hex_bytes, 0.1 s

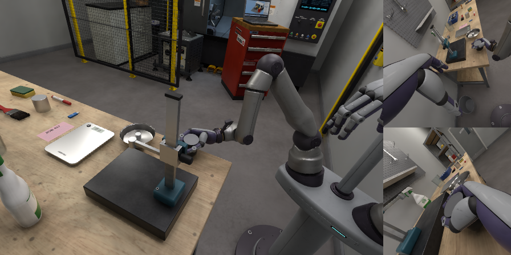R 22 528 580, -55 13 -82, -83 0 56, 15, tips 13 32 134, 24 68 135, 5 59 135, -14 71 133. L 411 238 375, 0 100 0, 100 0 8, 106, tips 17 12 136, 28 -115 137, 5 -116 138, -18 -116 134. Camera 1496, 6 59 80, 100 -9 0

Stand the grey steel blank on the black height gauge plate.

86F7FB8018188177FFFEF800800800800800800800800800800800800800800800800800800000800800800800800800800800800800800800
